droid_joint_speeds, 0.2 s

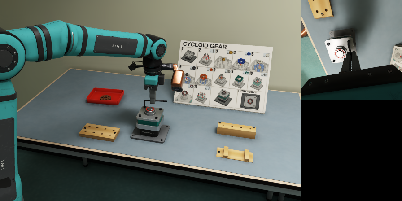R joints 38 6 101 0 72 52, 579 -396 135, 1 0 -100, 100 0 1, 5. Camera -499 -557 749, 86 14 -49, 15 -99 -1

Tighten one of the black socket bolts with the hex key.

[0.01, -0.01, 0.01, 0.01, -0.01, 0.20, 1.00]
